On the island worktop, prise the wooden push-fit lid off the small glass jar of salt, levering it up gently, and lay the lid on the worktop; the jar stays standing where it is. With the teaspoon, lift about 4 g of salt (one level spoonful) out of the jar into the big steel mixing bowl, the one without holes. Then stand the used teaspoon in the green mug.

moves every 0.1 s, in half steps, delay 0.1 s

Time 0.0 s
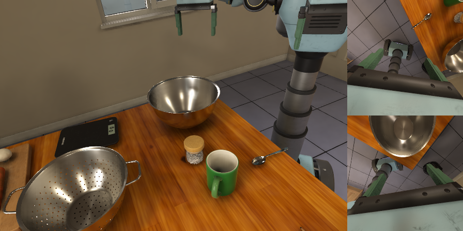C536 R513555447500600500408499538110e505517519 L586554381500600500407500538110e658516376

hold
R500508500
R500522500
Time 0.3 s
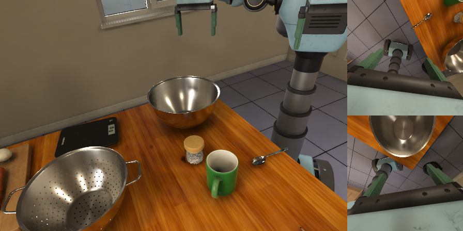C536 R513555447499600500408499538110e505517519 L586554381500600500407500538110e658516376

R500544500 L503500501
R500566500e491544500
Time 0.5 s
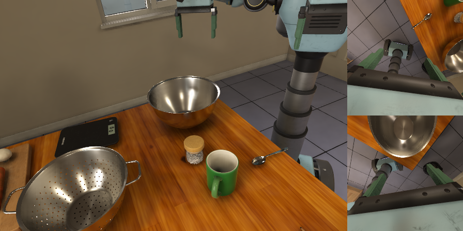C536 R513558447499600500408499538110e504519519 L586554381500600500407500538110e658516376

R502584499e498526510 L503500503
R502596499500500500492e503504512 L505500502
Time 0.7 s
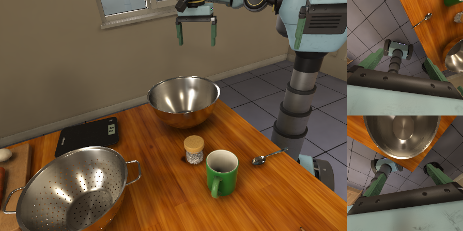C536 R513566447500600500408499538110e503524519 L586554381500600500407500538110e659516375

R502590495500504500500e497516499 L506500504
R499574487500512500489 L506500504
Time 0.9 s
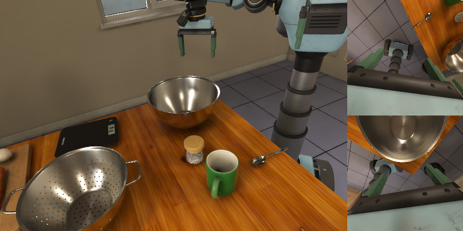C536 R513577447500600501408499539102e503525520 L587554381500600500407500538110e659516375

R496548473498520501500 L506500504
R494520463500530500500e482640451 L506500504
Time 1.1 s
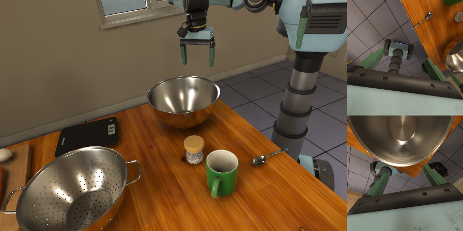C536 R513584445500600501410499544095e502529519 L588554382500600500407500538110e660516375

R492502455500538500493e489636433 L508500503
R493490448500542500500e494588421 L508500503
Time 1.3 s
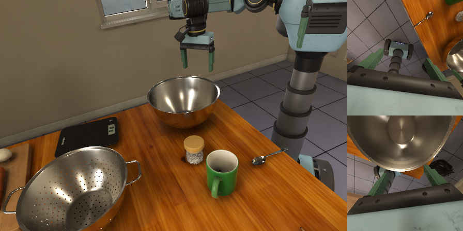C536 R513585442500600500414500551095e500543514 L588554382500600500407500538110e660516375

R494484445501544502500e494544426 L511500504
R494484445501546502500e495518432 L511500506
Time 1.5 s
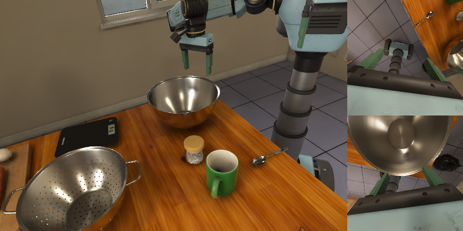C536 R512585437500600500423500564088e500553506 L589554383500600500407500538110e661516374

R493488448500546500500e496504444 L512500508
R495492452500546500500e497492451 L512500508
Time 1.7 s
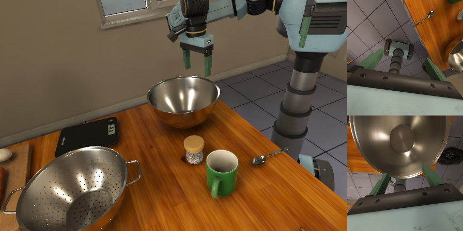C536 R511583429500600501439499579088e499556498 L591554383500600500407500538110e662516374

R494496454500546500503e498488457 L512500508
R494498454498544501500e498488463 L514500507e514490498
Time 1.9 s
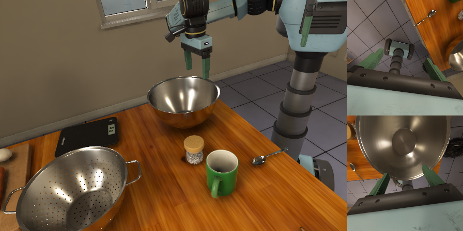C536 R510582425500600501450499586088e499555493 L592554384500600500407500538110e663516374

R495500456498544501500e499486465 L514500507e515486500
R495500456498546501495e499482465 L515500508e518484501
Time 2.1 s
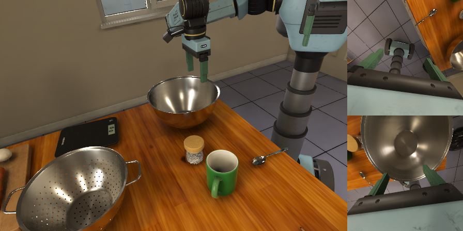C536 R510582419500600501469499595091e499554489 L593554385500600500407500538110e665515373

R493500457500546500500e500480467 L515500508e515490500
R493498457500546500500e502478466 L516498506e514494498
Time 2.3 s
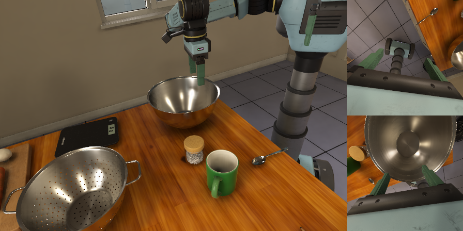C536 R509582416500600501482499598086e498552485 L595554386500600500407500538110e667514373

R494498459500544500500e502478466 L514500507e514496498
R495500456498544501500e505484463 L514500507
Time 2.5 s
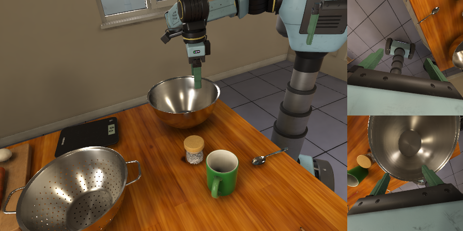C536 R508582410500600501503499600086e499550481 L597554386500600500407500538110e668513373

R495500456498546501500e506484464 L512500508
R495500456498546501500e506486466 L511500506
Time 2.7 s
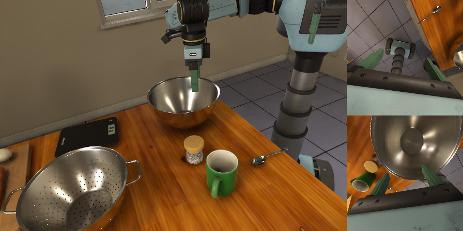C536 R508582405500600501520499598086e499548477 L598554387500600500407500538110e670512373

R494500459500544500500 L511500506
R494500459500544500500 L510500507
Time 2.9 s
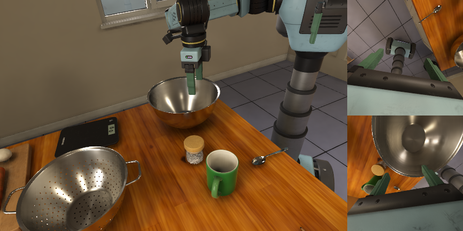C536 R507582401500600500536500593086e500546473 L599554388500600500407500538110e671512373

R495500456498546501500 L509500505
R494502454498546501500 L509500505
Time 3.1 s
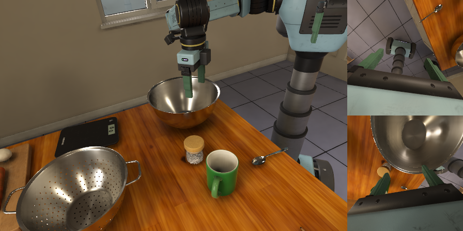C536 R506582396500600501551499586086e501546468 L600554389500600500407500538110e672512373

R493510452500542500500 L509500505
R493522448500540500500 L506500504
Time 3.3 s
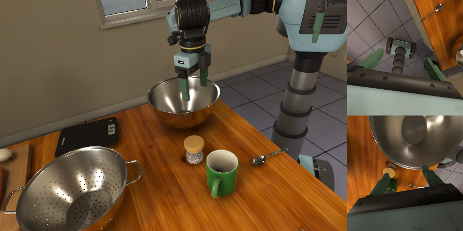C536 R506582391500600500565500576086e503546464 L601554389500600500407500538110e672512372

R493540442500538500500 L505500502
R491556434498534501500 L505500502
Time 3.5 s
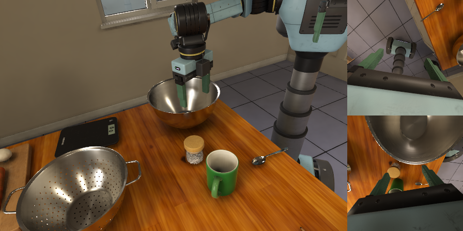C536 R505584387501600501573499568086e505547459 L602554389500600500407500538110e673512372

R491562434499530503500 L505500502
R493562437499526503500 L503500503
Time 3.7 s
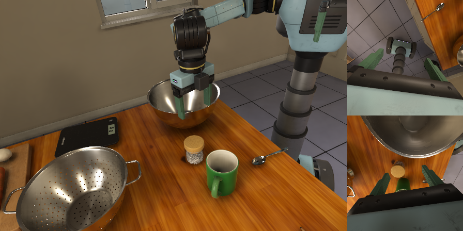C536 R504592378501600500583499555086e508549453 L603554390500600500407500538110e674512372

R493552448498520501500 L503500501
R494536463498512501500 L503500501
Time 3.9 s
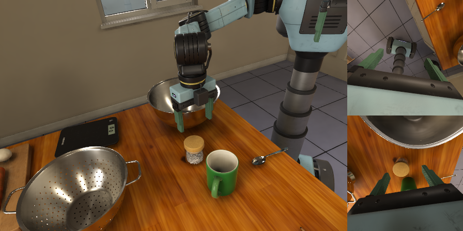C536 R503598372500600501588499547086e512550446 L603554390500600500407500538110e674512372

R497520479498506501500
R498508492
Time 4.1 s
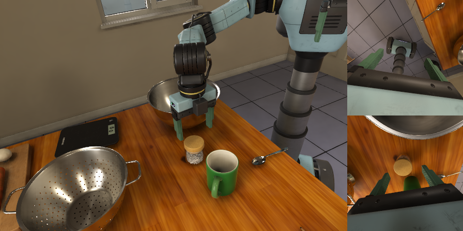C536 R503601369500600501590499544086e516551442 L603554390500600500407500538110e674512372

hold
R500500500500500500500
